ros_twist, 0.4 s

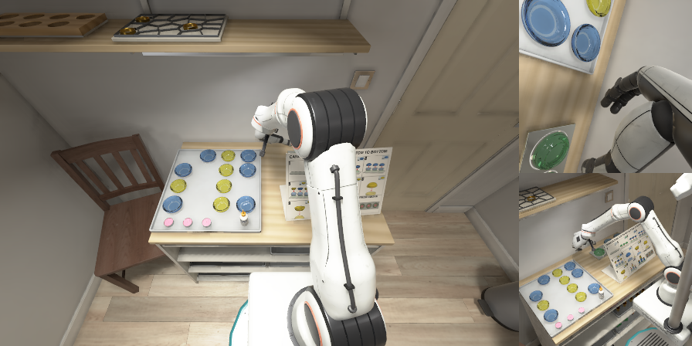R 771 61 153, 31 -66 -68, 65 67 -35, 96, tips 21 8 177, 33 125 178, 8 125 178, -14 58 93, -30 56 85. Base. Head 0 50. Camera 19 157 828, 64 0 -77, 0 -100 0

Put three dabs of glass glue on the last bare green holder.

twist: {linear: {x: -0.050, y: 0.077, z: 0.060}, angular: {x: -0.40, y: 0.10, z: 0.53}}
gripper: {position: 0.096}
thumb: {thumb_x: 0.000, thumb_y: 0.000, thumb_z: 0.000}
index: {index_x: 0.000, index_y: 0.000, index_z: 0.000}
middle: {middle_x: 0.000, middle_y: 0.000, middle_z: 0.000}
ring: {ring_x: 0.000, ring_y: 0.000, ring_z: 0.000}
little: {little_x: 0.000, little_y: 0.000, little_z: 0.000}
cmd_vel: {linear: {x: 0.000, y: 0.000}, angular: {z: 0.000}}
head: {pan: 0.00, tilt: 0.00}
